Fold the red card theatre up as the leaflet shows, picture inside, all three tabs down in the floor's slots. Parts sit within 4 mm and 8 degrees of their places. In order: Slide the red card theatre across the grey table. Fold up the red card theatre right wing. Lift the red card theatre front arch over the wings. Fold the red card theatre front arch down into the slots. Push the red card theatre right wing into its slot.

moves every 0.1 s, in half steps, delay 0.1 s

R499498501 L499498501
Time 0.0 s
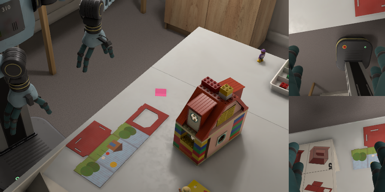C542 R415713462500600500572500570111t519434631i519566631m481566631r481434631e338667458 L461712540500600500428500431112t519566631i519434631m481434631r481566631e474669615

B503502501
B512509503
R500500500 L500500500 B523517505
B534525507
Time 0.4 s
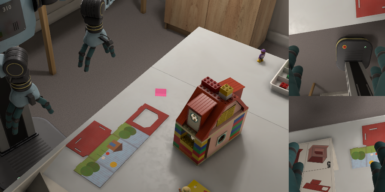C542 R420712461501600500571499570111t519434631i519566631m481566631r481434631e345667457 L466711540501600500429500430112t519566631i519434631m481434631r481566631e479669615

B542532510
B547537511
B549538512
B549537512
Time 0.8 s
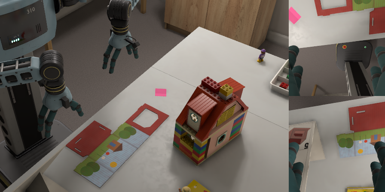C542 R449713460500600501569500572111t519434631i519566631m481566631r481434631e373667453 L493712540500600500431500428112t519566631i519434631m481434631r481566631e502669615

B545534511
B539530509
B530523507
B519514504
